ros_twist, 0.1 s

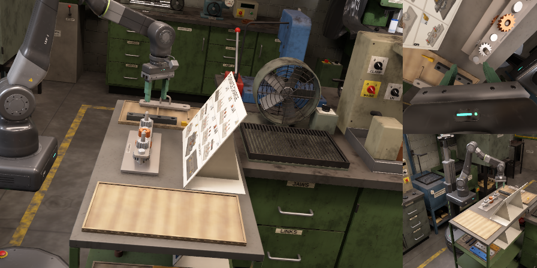R 507 139 163, 0 -1 -100, -75 -66 1, 62. Base. Camera 540 -1416 737, 9 91 -41, 99 -3 13

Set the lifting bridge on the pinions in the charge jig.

twist: {linear: {x: 0.028, y: 0.195, z: -0.029}, angular: {x: 0.03, y: 0.02, z: 0.69}}
gripper: {position: 0.068}
cmd_vel: {linear: {x: 0.000, y: 0.000}, angular: {z: 0.00}}
